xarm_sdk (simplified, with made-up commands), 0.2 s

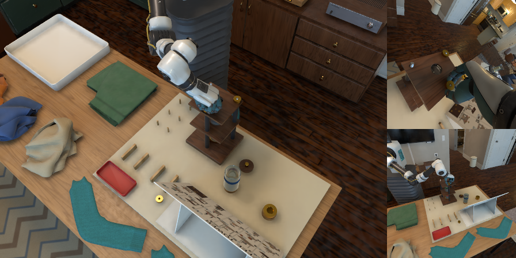R 593 -304 288, 0 -1 -100, 66 75 -1, 20, tips 15 29 124, 24 64 125, 6 64 125, -10 40 64, -21 39 58. Base. Camera 1193 -683 1199, -50 27 -83, 51 86 -3
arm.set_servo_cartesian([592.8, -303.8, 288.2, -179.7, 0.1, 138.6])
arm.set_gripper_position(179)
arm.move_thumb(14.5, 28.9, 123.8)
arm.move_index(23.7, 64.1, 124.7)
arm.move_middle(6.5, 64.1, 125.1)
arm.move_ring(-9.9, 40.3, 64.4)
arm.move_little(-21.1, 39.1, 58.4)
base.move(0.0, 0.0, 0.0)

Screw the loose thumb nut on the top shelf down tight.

arm.set_servo_cartesian([592.1, -303.3, 288.5, -179.7, 0.0, 112.1])
arm.set_gripper_position(38)
arm.move_thumb(17.5, 53.9, 114.8)
arm.move_index(21.7, 53.1, 121.7)
arm.move_middle(5.5, 52.1, 120.1)
arm.move_ring(-9.9, 40.3, 61.4)
arm.move_little(-20.5, 39.1, 56.5)
base.move(-0.1, 0.0, 0.0)
